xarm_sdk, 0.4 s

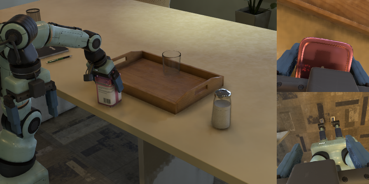R 294 42 245, 0 0 -100, 0 -100 0, 94. L 22 517 72, -7 39 -92, 99 17 0, 94. Camera 1078 -377 747, -63 63 -46, 72 70 -3
right.set_servo_cartesian([294.2, 41.9, 245.3, -180.0, -0.1, 0.0])
right.set_gripper_position(850)
left.set_servo_cartesian([21.6, 516.9, 71.7, -179.9, -23.1, 99.5])
left.set_gripper_position(850)

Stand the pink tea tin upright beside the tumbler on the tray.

right.set_servo_cartesian([294.2, 41.8, 245.2, -180.0, -0.1, 0.0])
left.set_servo_cartesian([20.6, 518.7, 65.7, -179.9, -23.1, 99.5])
